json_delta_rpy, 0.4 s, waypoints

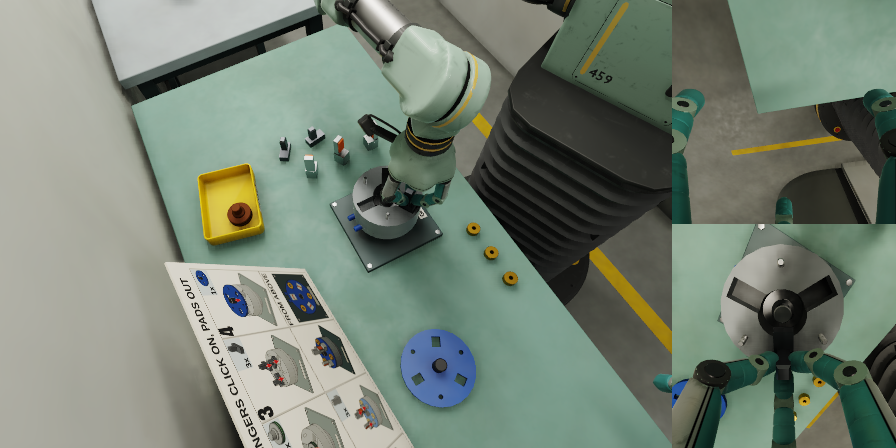R 442 -149 135, 1 -3 -100, -93 36 -2, 7, tips 0 -13 146, 11 6 145, -8 4 145. L 487 304 217, 0 0 -100, 0 -100 0, 142, tips 0 82 147, 71 -41 147, -71 -41 147. Base. Camera 731 3 689, -28 -34 -90, -68 73 -6

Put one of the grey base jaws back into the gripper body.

{"right": {"position": {"x": 0.0, "y": -0.1, "z": -8.4}, "rotation": {"roll": 0.0, "pitch": 0.0, "yaw": 0.1}, "grip": 0.00, "thumb": {"thumb_x": 1.0, "thumb_y": 13.1, "thumb_z": -7.0}, "index": {"index_x": -12.1, "index_y": -14.7, "index_z": -10.0}, "middle": {"middle_x": 3.1, "middle_y": -2.9, "middle_z": -2.0}}, "left": {"position": {"x": 0.0, "y": 0.1, "z": 0.0}}, "base": {"forward": 0.1, "left": 0.1, "turn_left": 0.0}}
